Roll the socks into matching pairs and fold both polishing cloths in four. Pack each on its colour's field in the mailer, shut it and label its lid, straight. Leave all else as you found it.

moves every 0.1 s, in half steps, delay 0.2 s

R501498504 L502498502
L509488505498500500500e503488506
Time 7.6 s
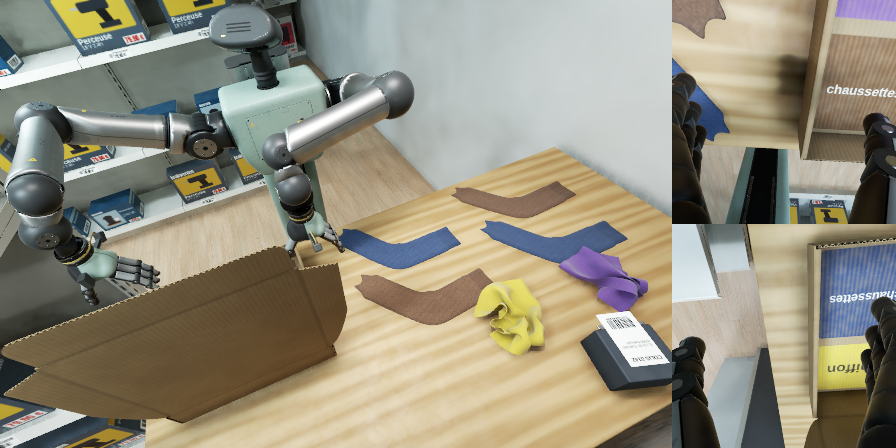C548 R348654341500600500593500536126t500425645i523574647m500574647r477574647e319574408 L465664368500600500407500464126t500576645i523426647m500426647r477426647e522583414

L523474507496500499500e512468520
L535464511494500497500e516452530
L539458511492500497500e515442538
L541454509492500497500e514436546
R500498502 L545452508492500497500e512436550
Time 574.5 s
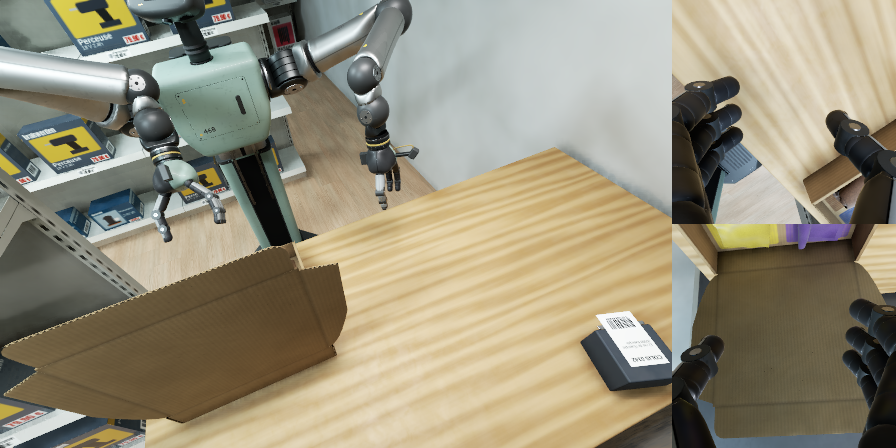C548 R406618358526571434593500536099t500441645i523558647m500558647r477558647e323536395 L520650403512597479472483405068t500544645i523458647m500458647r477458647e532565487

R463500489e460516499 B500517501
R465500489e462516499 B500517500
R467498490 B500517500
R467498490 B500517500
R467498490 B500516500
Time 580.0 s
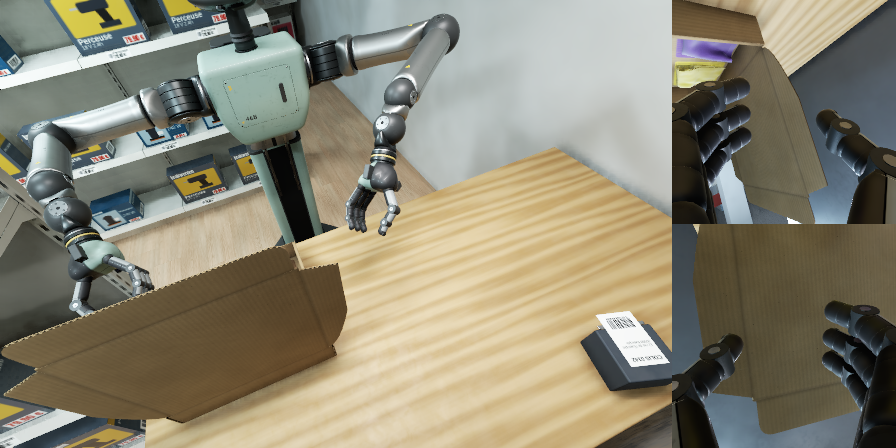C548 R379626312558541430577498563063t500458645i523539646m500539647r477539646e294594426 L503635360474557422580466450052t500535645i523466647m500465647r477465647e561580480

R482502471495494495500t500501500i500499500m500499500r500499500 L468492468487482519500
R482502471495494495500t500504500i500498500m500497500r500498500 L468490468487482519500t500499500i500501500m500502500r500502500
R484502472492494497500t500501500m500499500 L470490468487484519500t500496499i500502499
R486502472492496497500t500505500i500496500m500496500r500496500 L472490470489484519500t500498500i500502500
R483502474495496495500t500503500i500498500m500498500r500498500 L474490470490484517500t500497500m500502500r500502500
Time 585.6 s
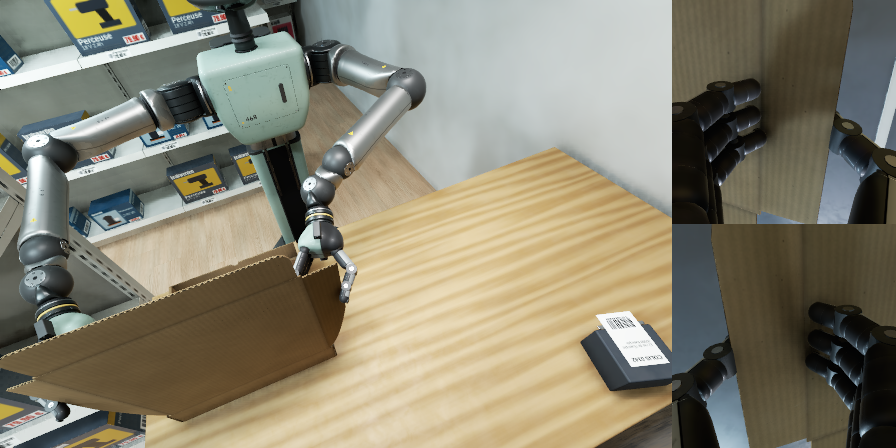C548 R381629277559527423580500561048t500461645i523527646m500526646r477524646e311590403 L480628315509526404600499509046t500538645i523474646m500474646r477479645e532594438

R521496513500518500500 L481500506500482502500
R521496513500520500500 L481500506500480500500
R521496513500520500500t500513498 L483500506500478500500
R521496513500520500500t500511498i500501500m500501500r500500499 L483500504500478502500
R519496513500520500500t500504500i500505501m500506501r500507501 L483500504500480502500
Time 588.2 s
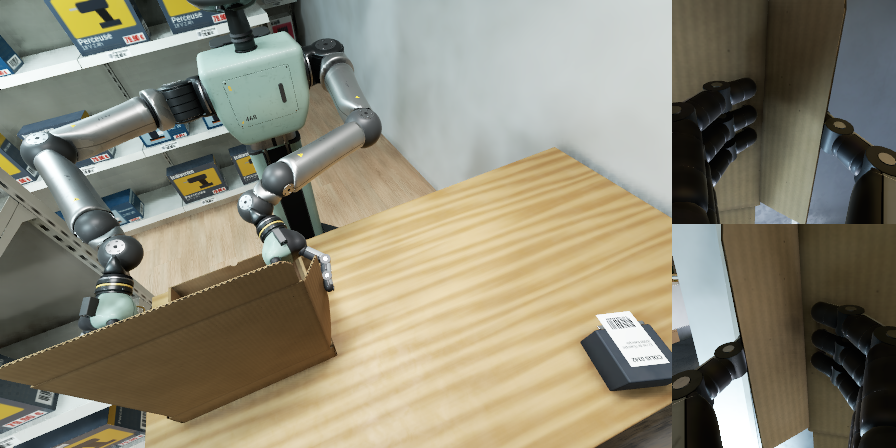C548 R384629281512527404599500513042t500470645i523529647m500530646r477530647e316588399 L475628317556526421582500558041t500530645i523470647m500470647r477470647e504609426

R512500514t500503500 L481500504
R514498516500498500500 L481502506500504500500
R514498518500494500500 L483502506500506500500
R514498520500492500500 L483500506498508500500t500496499
R514498520500492500500t500503499 L483500508498508500500
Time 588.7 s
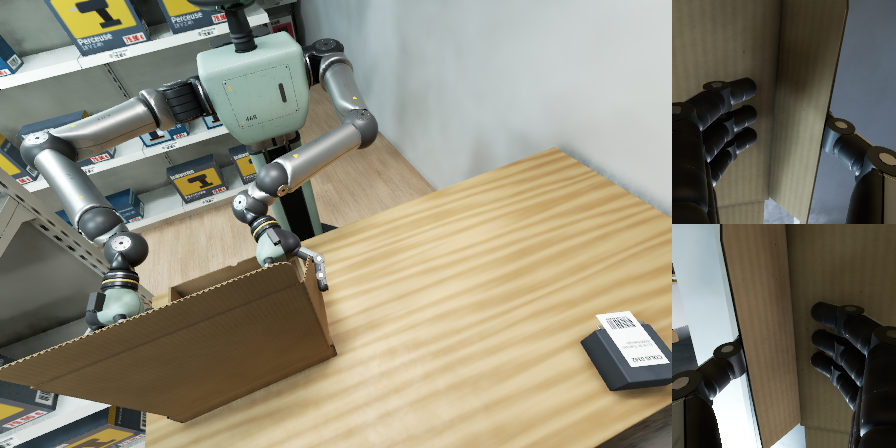C548 R386629284513526405599500514044t500469645i523529647m500530646r477530647e315588400 L471628317554526420583499556043t500531645i523470647m500470647r477470647e503610425

R512498520500492500500 L483500506500508502500
R512498518500490500500 L483500506500510502500
R516498516498490500500 L481498504500510500500
R518498514498492500500t500505499 L482498502500508500500
R518498514500492500500 L482498502500508500500
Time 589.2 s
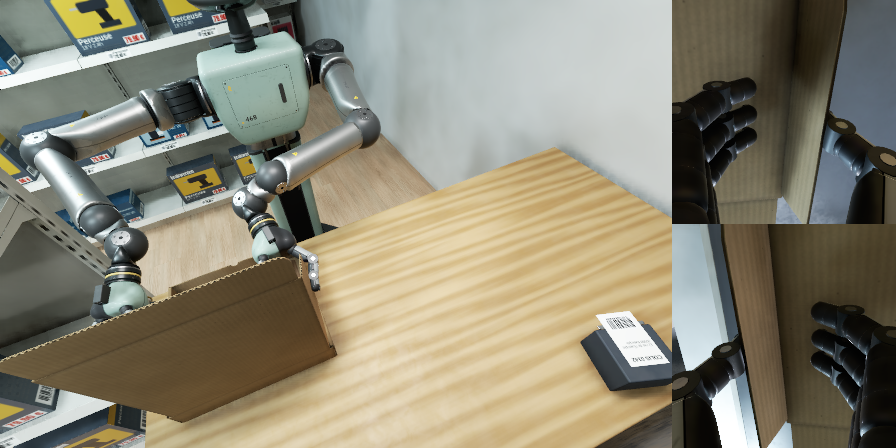C548 R389629288521526406598500522045t500467645i523529647m500530646r477530647e312589402 L467628318548526416587500550044t500532645i523470647m500470647r477470647e505609426

R516498514500490500500t500507499 L482498502500508500500e493484495
R517498512500492500500 L482498502500508500500t500494499e493484495
R517498510500492500500 L482498500500508502500e497492496
R519498511500492500500t500508499 L486496500500508502500t500493499
R517496508500494500500 L488496500500506500500
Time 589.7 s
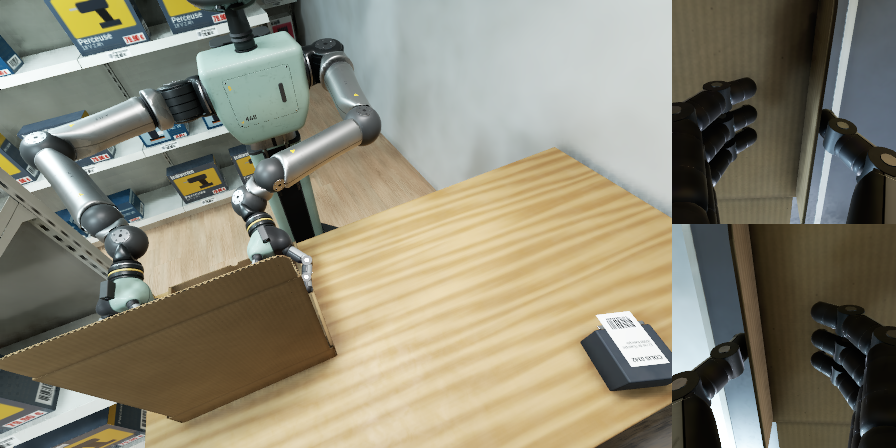C548 R392629290526526407596500527046t500466645i523529647m500530646r477530647e312589403 L463629318543526414589499545045t500533645i523470647m500470647r477470647e504607425

R513496508
Rt500508499 Lt500492499
Rt500508499
Rt500509498
Lt500492499
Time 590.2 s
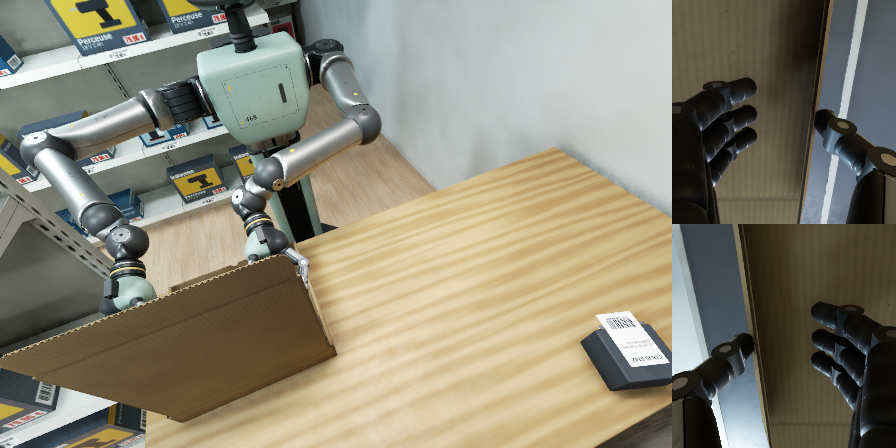C548 R394629291529526408595500530045t500467645i523529647m500530646r477530647e311589403 L462629317541526412591500542045t500533645i523470647m500470647r477470647e504606425

Rt500508498i500501500r500501500 Li500499500m500499500r500499500
Rt500504499i500505500m500504500r500504500 Lt500497499i500496500m500496500r500496500
Rt500501499i500506500m500506500r500506500 Lt500500499i500494500m500494500r500494500
Rt500500499 Lt500501499i500495500r500495500
Rt500500499 Lt500500499
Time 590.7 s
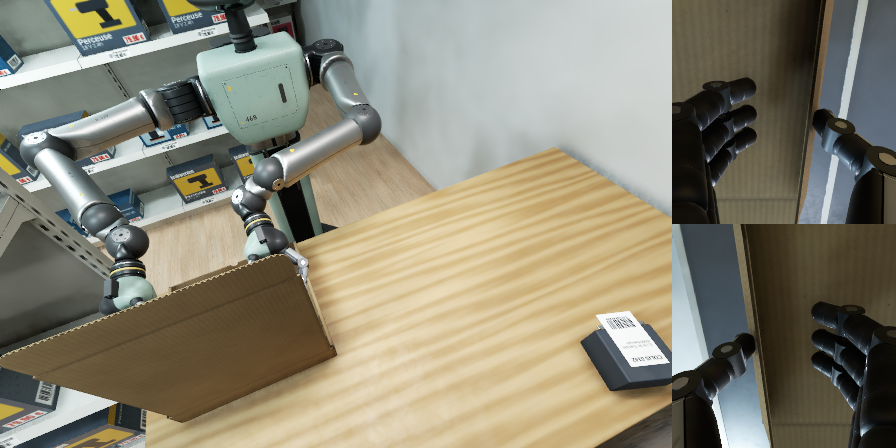C548 R394629291529526408595500531046t500468645i523531647m500531646r477531647e311589403 L461629317540526412591500542046t500532645i523468647m500469647r477468647e504606425

Rt500501499 Lt500499499
hold
Rt500499499i500504500m500503500r500503500 Lt500501499i500496500m500496500r500496500
Rt500496499i500506500m500506500r500506500 Lt500504500i500494500m500494500r500494500
Rt500496500 Lt500504500
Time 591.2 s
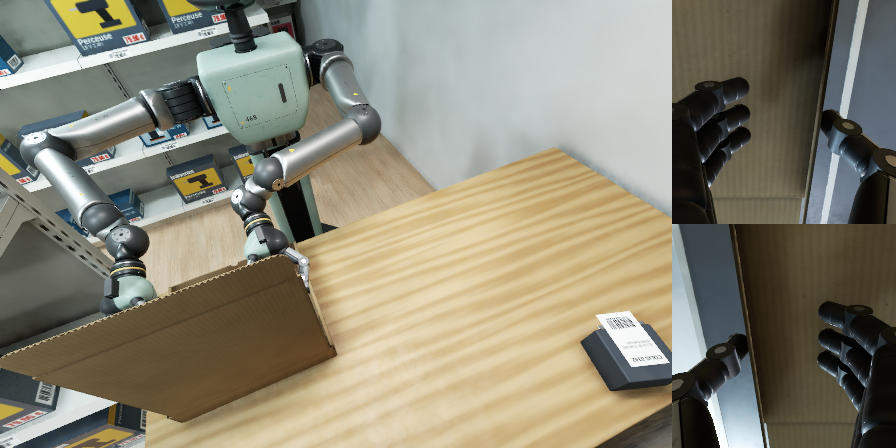C548 R394629291530526408595500531055t500462645i523535647m500535646r477535647e311589403 L461628317540526412591500542055t500538645i523465647m500465647r477465647e504606425

Rt500498500
hold
Rt500501500i500502500m500501500r500501500 Lt500499500i500499500m500499500r500499500
Rt500498500i500505500m500504500r500504500 Lt500503500i500495500m500495500r500495500
Rt500496500i500506500m500506500r500506500 Lt500504500i500494500m500494500r500494500
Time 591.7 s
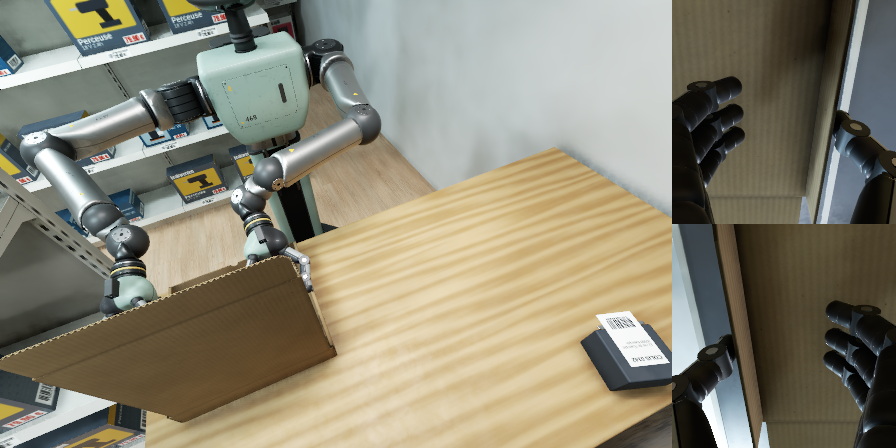C548 R394629291530526408595500531068t500455644i523541647m500541646r477541647e311589403 L461628317540526412591500542068t500545645i523459647m500459647r477459647e504606425

Rt500496500 Lt500504500
hold
hold
Li500499500m500499500r500499500
Rt500498501i500504500m500504500r500504500 Lt500502500i500496500m500496500r500496500
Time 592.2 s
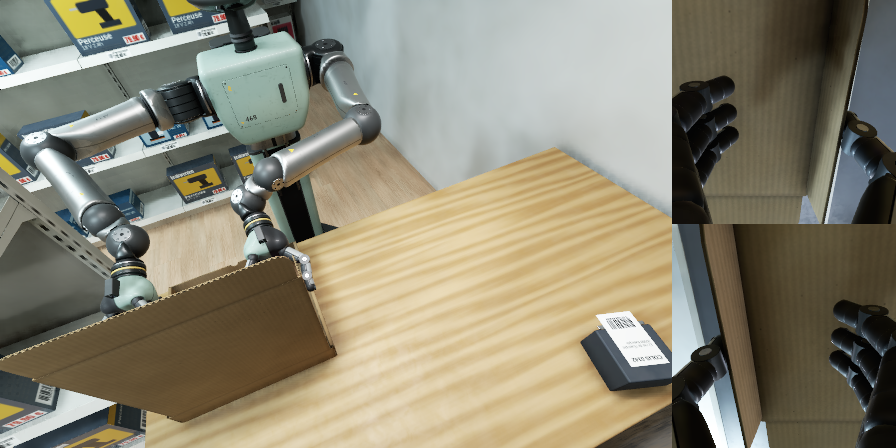C548 R394629291530526408595500531080t500449644i523546647m500546646r477546647e311589403 L461628317540526412591500541080t500551645i523454647m500454647r477454647e504606425

Rt500496501i500506500m500506500r500506500 Lt500504500i500494500m500494500r500494500
hold
Lt500502500
hold
Rt500502500i500499500m500499500r500499500 Lt500498500i500501500m500501500r500501500
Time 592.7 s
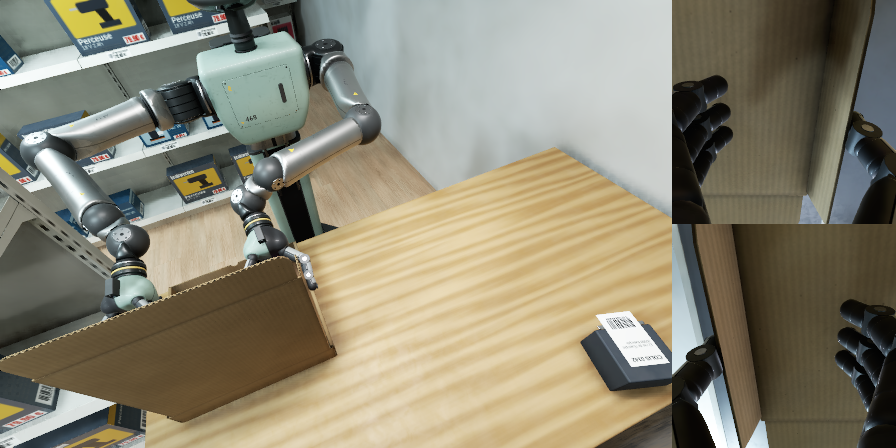C548 R394629291530526408595500531090t500444645i523551647m500552646r477552647e312589403 L461628317540526412591500541090t500556645i523448647m500448647r477448647e504606425

Rt500499500i500503500m500503500r500503500 Lt500501500i500497500m500497500r500497500
Rt500496499i500506500m500506500r500506500 Lt500505500i500494500m500494500r500494500
Rt500495499 Lt500506500
Rt500495500 Lt500505500
Lt500503500
Lt500502500
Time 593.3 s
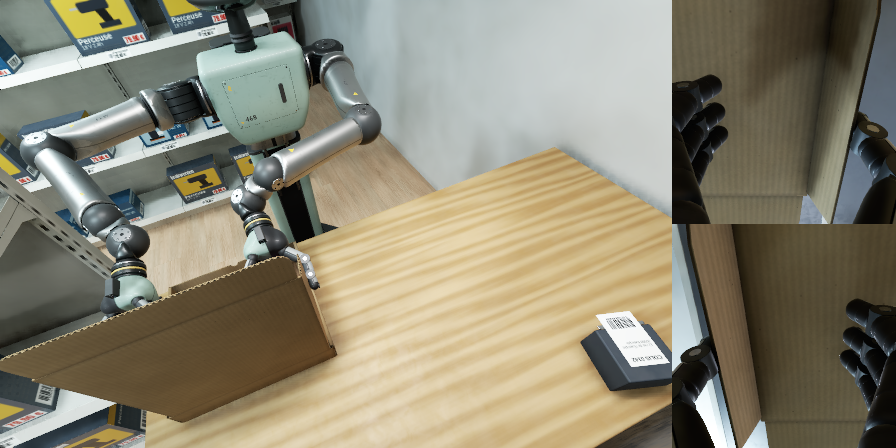C548 R394629291530526408595500531100t500439644i523557647m500557647r477557647e312589403 L461628317540526412591500541101t500561644i523443647m500443647r477443647e504606425

hold
hold
Rt500502501 Lt500499501
Rt500503501 Lt500498501
Rt500504501 Lt500497501
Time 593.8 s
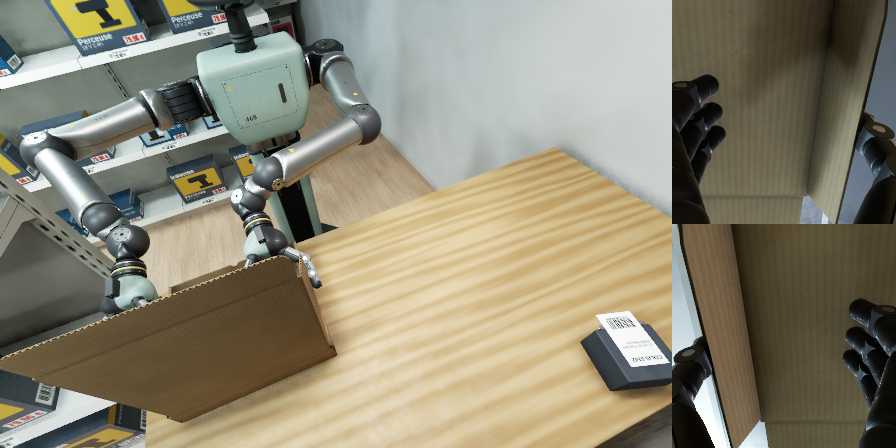C548 R394629291530526408595500531105t500436644i523557647m500558647r477558647e312589403 L461628317540526412591500541104t500565644i523442647m500442647r477442647e504606425

Rt500504501 Lt500496501
Ri500499500m500499500 Lt500497501
hold
Rt500506501i500498500m500497500r500498500 Lt500493501i500502500m500502500r500502500
Rt500511501i500496500m500496500r500496500 Lt500490501i500503500m500503500r500503500
Rt500514501i500494501m500494501r500494501
Lt500492500i500503500m500503500r500503500
Rt500511500i500495500m500495500r500495500 Lt500494500i500503500m500503500r500503500
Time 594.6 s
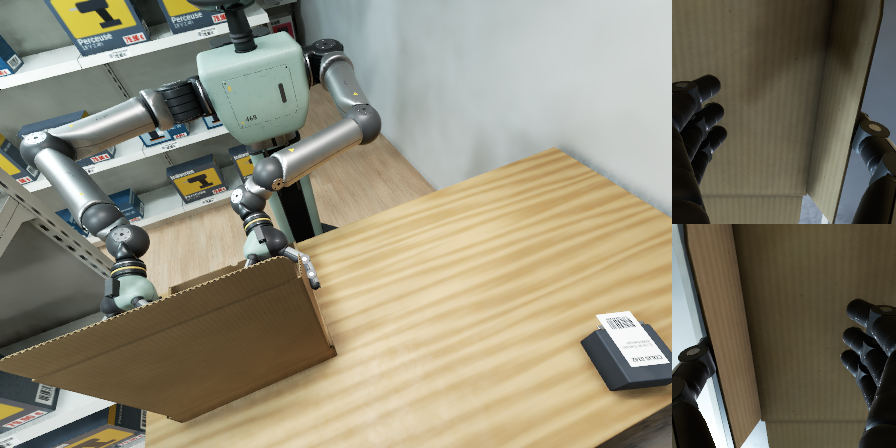C548 R394629291530526408595500531093t500443646i523554647m500554647r477555647e311589403 L461628317540526412591500541096t500558646i523445647m500444647r477444647e504606425

Rt500497499i500503499m500503499r500503499
Rt500495499i500501499m500501499r500502499 Lt500495500i500503500m500503500r500503500
Rt500497500i500500499m500499500r500501500
Rt500504500i500496500m500496500r500497500 Lt500495500
Rt500505500i500500501m500500501r500498500 Lt500494500i500503500m500503500r500503500
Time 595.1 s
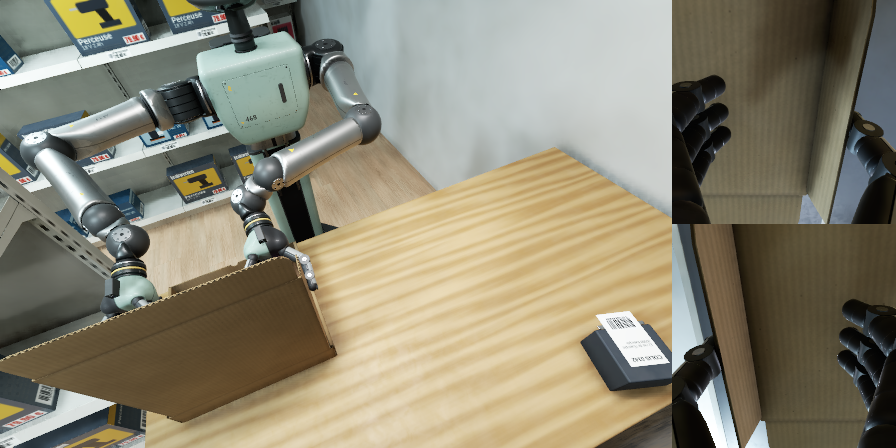C548 R394629291530526408595500531092t500442645i523552646m500552646r477553647e312589403 L461628317540526412591500541088t500554645i523448647m500448647r477448647e504606425

Rt500504500i500498501m500499500r500500499 Li500503500
Rt500502500i500498500m500498500r500498500 L500498502m500503500r500503500
R503496504t500503500i500499500m500499500r500499500 Lt500495500i500502500
Rt500507500i500499500m500498500r500498500 Lt500493500i500503500m500503500r500503500
Rt500511500i500497500m500497500r500496500 Lt500492500i500503500m500503500r500503500
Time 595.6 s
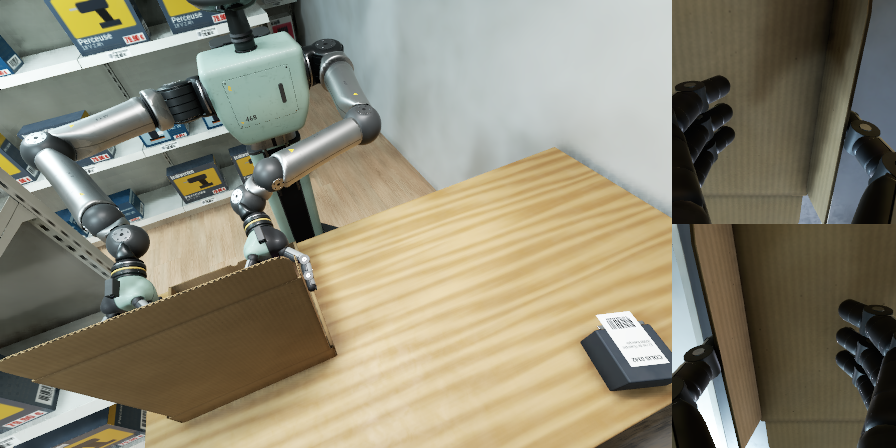C548 R394629291530526408595500531088t500444645i523549647m500549647r477551647e312589403 L461628317540526412591500541083t500552645i523451647m500451647r477451647e504606425

Rt500513500i500495500m500495500r500495500 Li500503500m500503500r500503500
Ri500496500m500496500 Lt500499500i500499500m500499500r500499500
Rt500512500i500495500m500495500r500494500
Rt500498500i500500499m500499500r500499500 Li500501500m500501500r500501500
Rt500498500i500500499 Lt500498500i500501500m500501500r500501500
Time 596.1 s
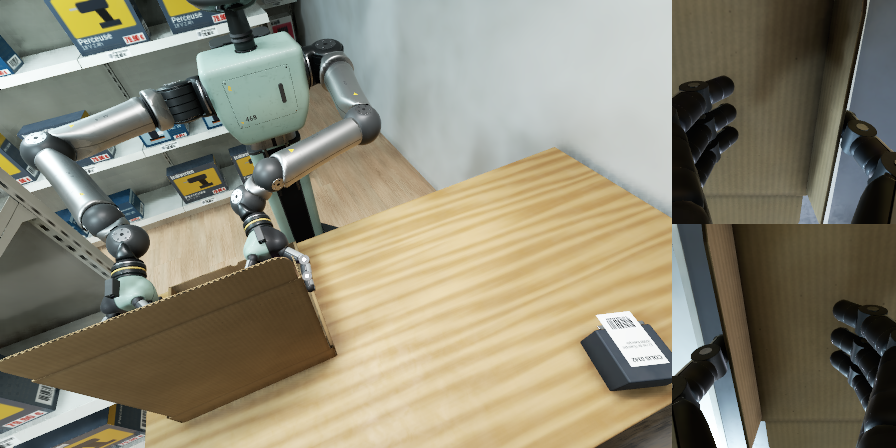C548 R394629291530526408595500531076t500451645i523545647m500545647r477546647e312589403 L461628317540526412591500541079t500550645i523453647m500453647r477453647e504606425

Rt500501500i500499500m500499500r500499500 Lt500494500i500503500m500503500r500503500
R504498503t500509500i500496500m500497500r500497500 Lt500491500i500503500m500503500r500503500
Rt500513500i500495500m500495500r500495500 Li500503500m500503500r500503500
Lt500491500i500503500m500503500r500503500
Rt500503500i500502500m500502500r500501500 Lt500492500i500503500m500503500r500503500
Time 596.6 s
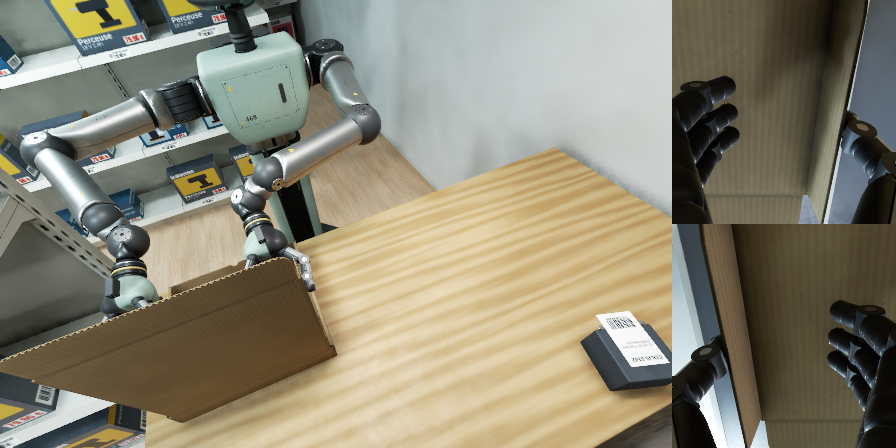C548 R394629291530526408595500531073t500452645i523542646m500542647r477543647e312589403 L461628317540526412591500541076t500549645i523456647m500456647r477456647e504606425

Rt500501500 Lt500492500i500503500m500503500r500503500
Ri500499500m500499500r500499500
R503498504500498500500t500503500 L498498502498502500500
R505498505500496500500t500508500i500495500m500495500r500496500 L496498501498504500500
R507498505500494500500t500512500i500495500m500495500r500495500 L496498501500506500500i500501500
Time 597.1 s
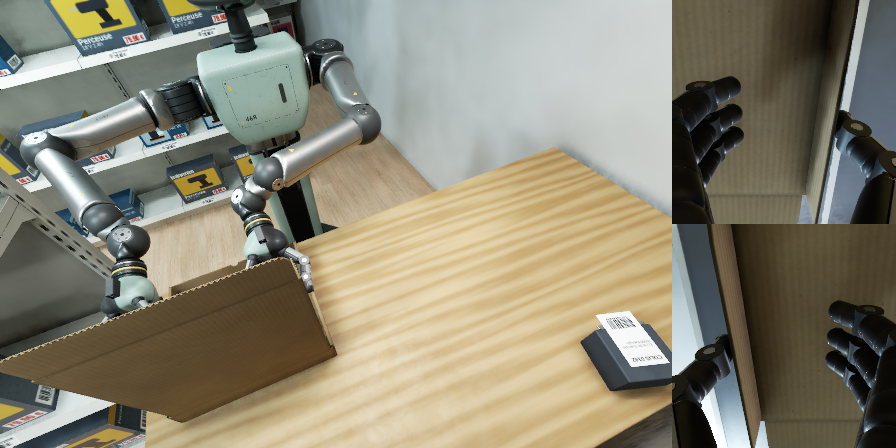C548 R395629291530526408595500531071t500452645i523541646m500541647r477541647e312589403 L461628317540526412591500541069t500546645i523459647m500459647r477459647e505606425

R509498507500494500500t500513499i500495500m500495500r500495500 L494498499500508500500
R511498508500494500500t500511499i500497500m500497500r500497500 L492500499500506502500
R513498506500494500500 L492500497500506502500
R514498504500494500500 L494498497500506500500
R514498504500494500500 L495498495500506500500
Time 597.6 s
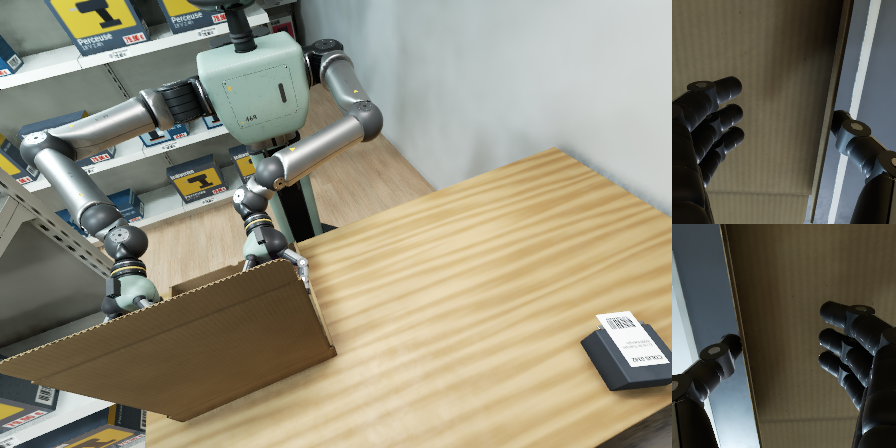C548 R396629291535526410593500536061t500457645i523536646m500536647r477536647e311589403 L459628316535526410593500536069t500546645i523459647m500459647r477459647e506604425

R514498502500494500500 L495498495
R514498502500494500500t500507500 L495498495500504500500
R514498504t500503500i500502500m500502500r500502500 L495498495500506500500
R514498504500496500500 L494498497t500494500m500501500r500501500
L496498499t500495500
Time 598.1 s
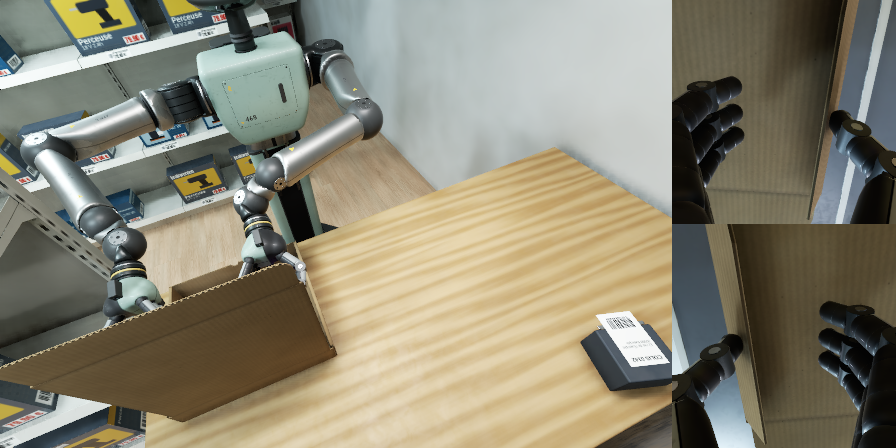C548 R399629291538526411592500540061t500457645i523536646m500536647r477537647e312589402 L458628314531526409595500532069t500546645i523459647m500459647r477459647e506602425

hold
hold
hold
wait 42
R509498505 L494498501
R513498506 L488498496
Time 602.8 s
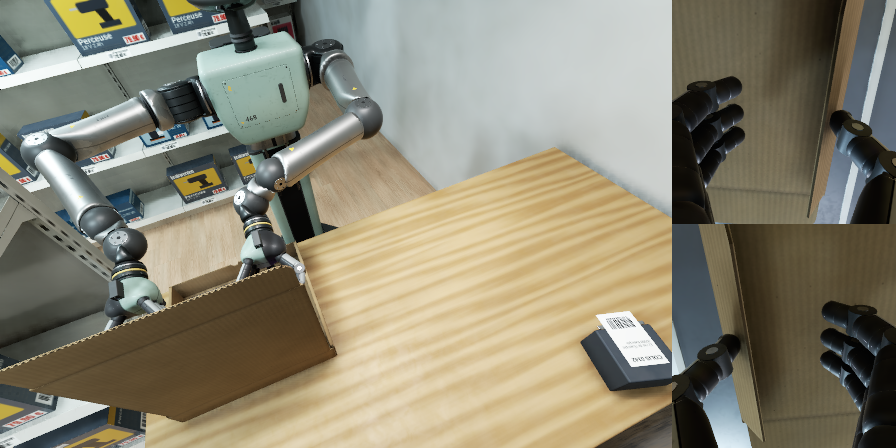C548 R399629291539526412591500541065t500455645i523537646m500537647r477538647e312589402 L458628313531526408595500532069t500547645i523459647m500459647r477459647e505602425

R517498506 L483498494
R517498508t500508500i500498500m500498500r500498500 L482498496t500492500i500502500m500502500r500502500
R513498508e513490490 L486498496
R513498506e511492491 L488498496
Rt500507499i500498500m500498499r500497499 L492496499t500492500i500502500m500502500r500502500
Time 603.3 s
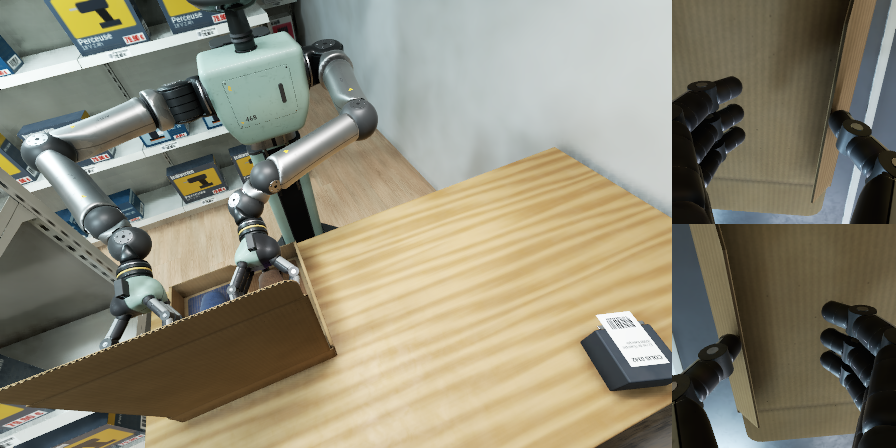C548 R402629291539526412591499541062t500457645i523536646m500536647r477537647e314588401 L454629311531526408595500532067t500545645i523460647m500461647r477461647e501602424

R502500502t500506499i500496500m500496499r500496499 Lt500493499i500504499m500503499r500503499
Rt500506499i500495500m500495500r500495500 Lt500493499i500505500m500505500r500505500
Rt500502500i500498500m500498500r500498500 Lt500498500i500502500m500502500r500502500
Rt500504501i500497501m500497501r500496501 Lt500497500i500504500m500505500r500505500
Rt500503500i500498500m500499500r500499500 Lt500496500i500505500m500505500r500505500
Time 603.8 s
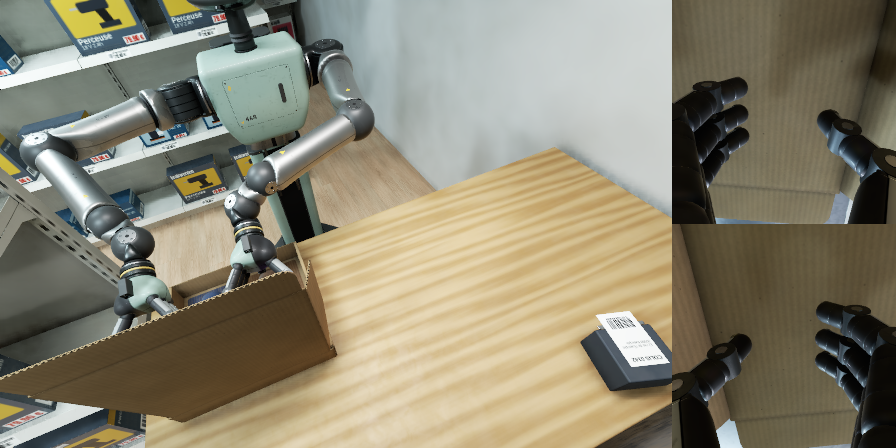C548 R404629292540526412591499541049t500466644i523532646m500532646r477532646e315588400 L453628311531526408595500532053t500535645i523465646m500465646r477465646e500602424

Rt500500501i500499500 L503498504t500496500
R499496504t500501500i500499500 Lt500498500i500501500m500501500r500501500
Rt500505500i500497500m500497500r500498500 Lt500494499i500502500m500502500r500502500
Rt500501500i500499500m500499500r500499500 Lt500499500i500501500m500501500r500501500
Rt500503500i500498500m500498500 Lt500496500i500502500m500502500r500502500
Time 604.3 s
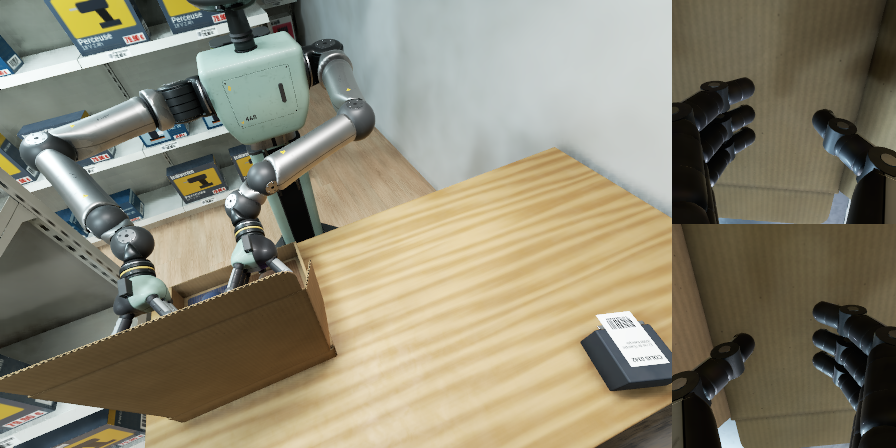C548 R403629292540526412591499541046t500467645i523531647m500531646r477531646e314588400 L453628311531526408595500532046t500532645i523469646m500469646r477469646e500602424

Rt500499500i500501500m500501500 Lt500501500i500501500m500501500r500501500
R501496506499498504500 L502498516
R500490512497496510500 L503498541t500502500
R500484518496492516500 L506496559
R501482520498492518500 L506496565
R503480521497492520500 L508496560
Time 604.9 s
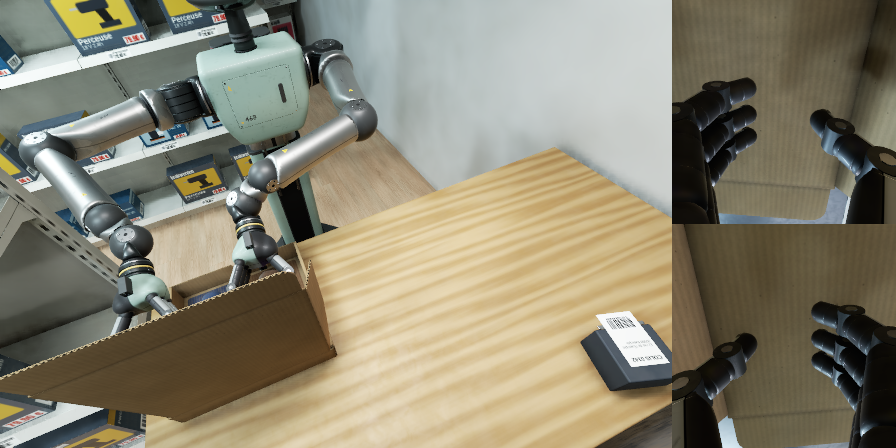C548 R403628293540527413590505543044t500469645i523530647m500530646r477530646e313587402 L453628316530526408595500531043t500531644i523470646m500470646r477470646e506604425

R502480518495490522500 L514496550500500500500
R502478518495490522500 L521494537501504494500
R505478521497490522500 L527494526504510482500t500496500i500502500m500502500r500502500
R507474521497488524500 L532492520505514474500t500499500i500501500m500501500r500501500
R508472519495488526500 L534494521504518472500t500500501
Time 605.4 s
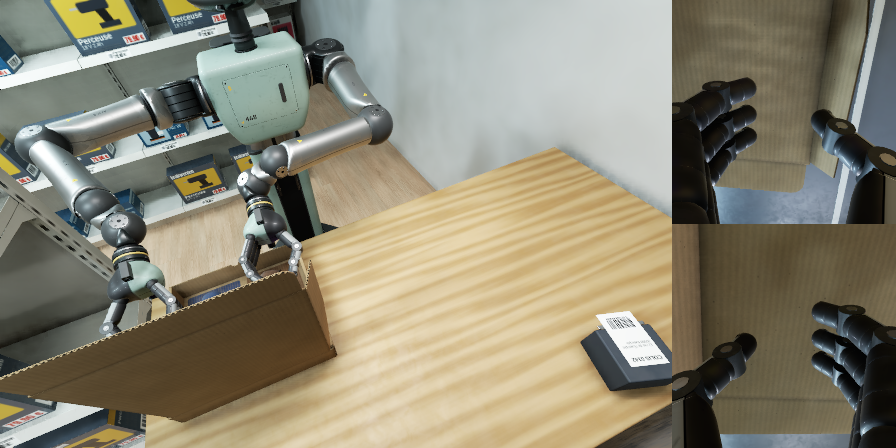C548 R403623298542532415583523550044t500468645i523530647m500530646r477530646e311584404 L457628329529525408596496529043t500531644i523470646m500470646r477470646e515608430

R510472517495488526500 L538494521504518472500t500497500i500502500m500502500r500502500
R510470515497488526500e510472497 L540492521506518471500t500499500i500501500m500501500r500501500e543438524
R510470513496488528500e513468496 L540494521508518469500t500496500i500504500m500504500r500504500e537432525
R510470513494488528500e515472494 L538494521508518471500t500496500i500505500m500505500r500505500
R511468511494488528500 L538492519506518471500t500495500
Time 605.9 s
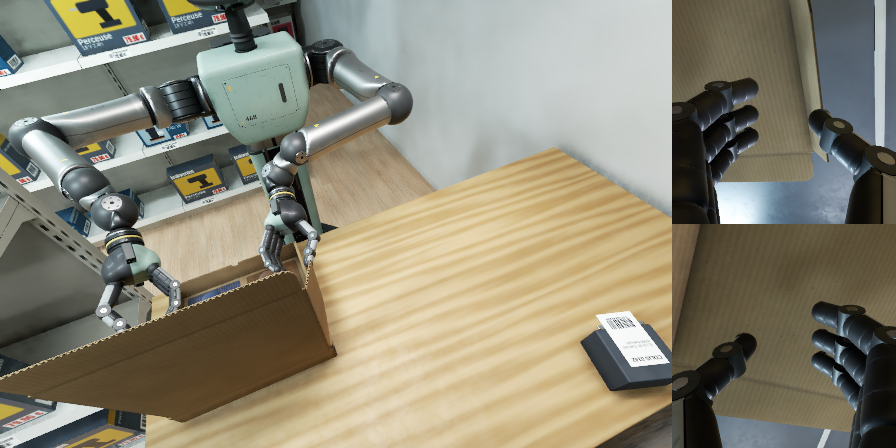C548 R406616302543539419569544558044t500468645i523530647m500530646r477530646e312578404 L467626334520523405594469512039t500529645i523472646m500472646r477472646e528593436

R513464508496488528500 L536490517506520469500t500495500i500505500m500505500r500505500
R515462506496486528500 L532490516506520469500t500495500i500505500m500505500r500505500
R517462506494486528500 L530490514506520469500t500499500i500500501m500500501r500500501
R518462504494488528500 L529490512506520467500t500496499i500502500m500502500r500502500
R518462500494488528500 L523490509506520467500t500499500
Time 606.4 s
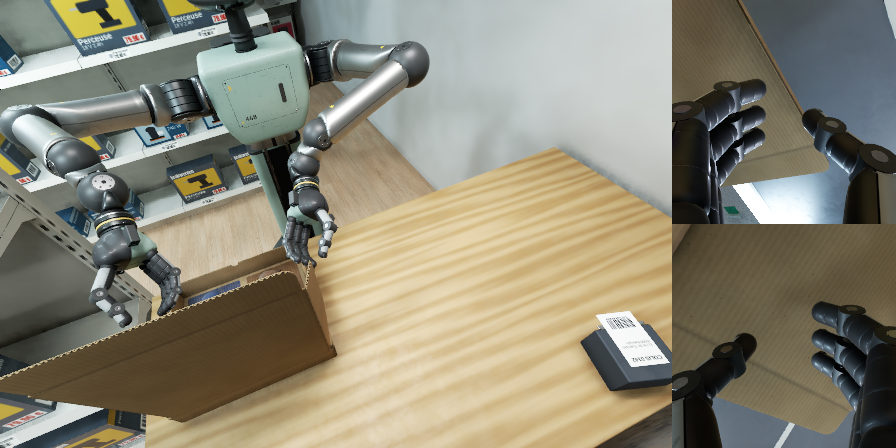C548 R409608304542547422547562563044t500468645i523530647m500530646r477530646e317570403 L476625338510524403582442494026t500523645i523479646m500479646r477479646e536575445

R520462499494488528500 L519490507506520469500t500496501i500505500m500505500r500505500
R520462499496488528500e543456492 L518492504506520469500t500496501i500505500m500505500r500505500
R520462499497488526500e545456492 L520492503506518471500t500496500i500505500m500505500r500505500
R521460497495488526500e545460492 L520492499506518471500t500498499i500501499m500502499r500502499
R521462495495488526500 L519490496506518471500t500495498i500503499m500503499r500503499
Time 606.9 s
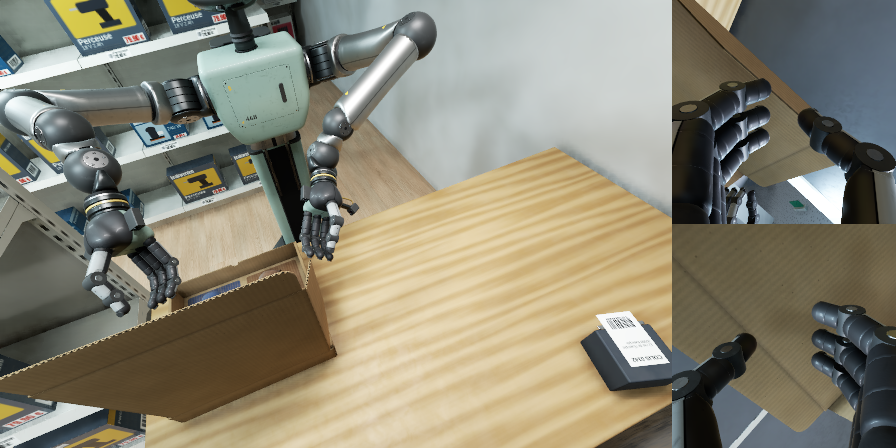C548 R414598303538554425522574564044t500468645i523530647m500530646r477530646e326560401 L482623339499528404557421477019t500519645i523483647m500483647r477483647e539565452

R519462492495488524500 L519490494506518471500t500497500i500503500m500503500r500503500e510496513
R519462490495490524500 L519490492506518472500t500496501i500504501m500504501r500504501e513504512
R520462488495490522500 L517492490505516474500t500497501i500504501
R520464488497490520500 L516490488503516474500t500498499i500501499m500501499r500501499
R518466488497492520500 L514492488503516474500t500499500i500502500m500502500r500502500e502504500
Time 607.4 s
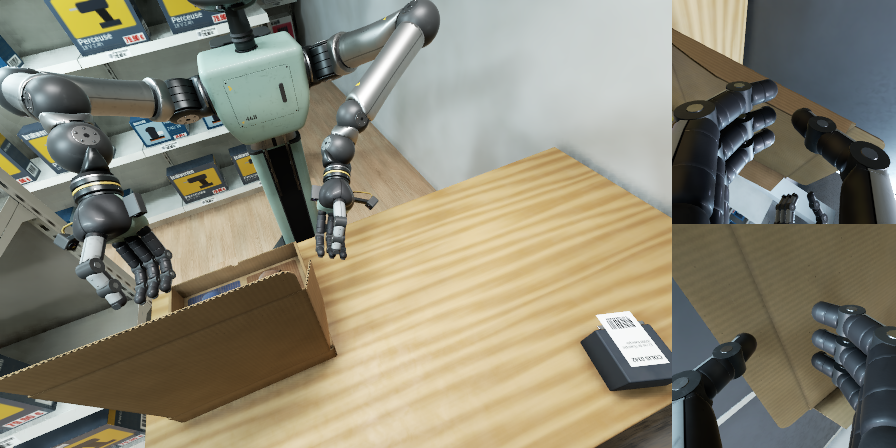C548 R419588300533559426497579562044t500468645i523530647m500530646r477530646e338551400 L486621337492534406529411465010t500515645i523487647m500487647r477487647e541562456

R517470490495492520500 L511492489505514476500t500496500i500504500m500505500r500505500e504510499
R517472490496492518500 L511492489505512478500m500504500r500504500
R513478494496494512500 L509490489503512480500t500496500i500505500m500505500r500505500
L505492491503512480500t500495500i500506500m500505500r500505500
L505492493502508486500t500497500i500502500m500502500r500502500
